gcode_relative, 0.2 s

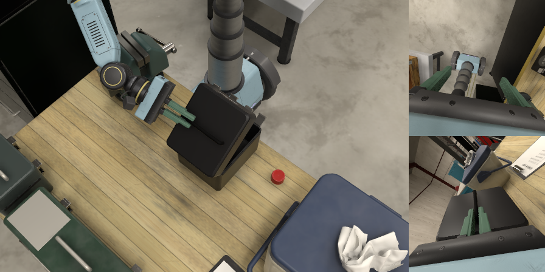R 356 -616 231, 95 19 -25, 0 -79 -62, 10. L 351 -67 316, 0 0 -100, 0 -100 0, 110. Camera 740 -990 1123, -32 36 -88, 76 65 -1

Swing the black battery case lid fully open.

T1 G91 G1 X0.0 Y-4.3 Z1.1 A2.4 B0.0 C0.4 S5.9
